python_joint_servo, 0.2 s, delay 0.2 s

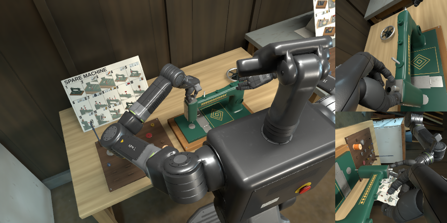R joints 7 62 -7 122 -74 53 85, 400 -213 281, 66 32 -68, -27 94 19, 10, tips 15 29 124, 15 64 125, 6 43 75, -10 40 66, -22 39 59. L joints 63 26 -62 103 65 -72 7, 455 -5 254, 0 0 -100, -50 86 0, 12, tips 15 -28 124, 15 -66 125, 6 -44 74, -10 -40 66, -22 -39 60. Torso joints 374. Base. Camera -245 318 1036, 64 -18 -75, -36 -93 -8
right.servo_j([0.130, 1.086, -0.119, 2.121, -1.285, 0.920, 1.483])
right.gripper.move(0.010)
right.move_thumb(0.015, 0.029, 0.124)
right.move_index(0.015, 0.064, 0.125)
right.move_middle(0.006, 0.043, 0.075)
right.move_ring(-0.010, 0.040, 0.066)
right.move_little(-0.022, 0.039, 0.059)
left.servo_j([1.104, 0.458, -1.079, 1.789, 1.126, -1.260, 0.122])
left.gripper.move(0.012)
left.move_thumb(0.015, -0.028, 0.124)
left.move_index(0.015, -0.066, 0.125)
left.move_middle(0.006, -0.044, 0.074)
left.move_ring(-0.010, -0.040, 0.066)
left.move_little(-0.022, -0.039, 0.060)
torso.move(0.374)
base.move(0.000, 0.000, 0.000)

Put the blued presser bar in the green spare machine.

right.servo_j([0.132, 1.086, -0.121, 2.123, -1.287, 0.919, 1.485])
right.move_thumb(0.015, 0.030, 0.124)
right.move_index(0.015, 0.065, 0.126)
right.move_ring(-0.010, 0.040, 0.065)
left.servo_j([1.150, 0.493, -1.039, 1.814, 1.178, -1.316, 0.129])
left.move_index(0.015, -0.065, 0.125)
left.move_middle(0.007, -0.044, 0.073)
left.move_little(-0.021, -0.039, 0.059)
